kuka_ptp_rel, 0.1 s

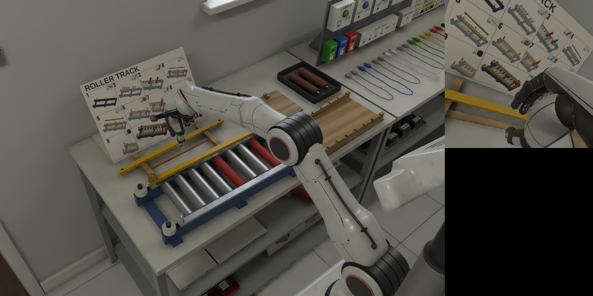R joints -5 45 66 -33 43 23, 862 42 90, -2 -1 -100, 96 -27 -2, 37, tips 22 37 176, 34 95 178, 9 96 178, -14 57 94, -31 55 84. Torso joints 455. Base. Camera -122 564 1106, 58 -42 -70, -59 -81 0

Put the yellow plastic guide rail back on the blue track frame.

PTP_REL {A1 0.96, A2 2.06, A3 -2.73, A4 6.68, A5 -0.28, A6 -10.03}
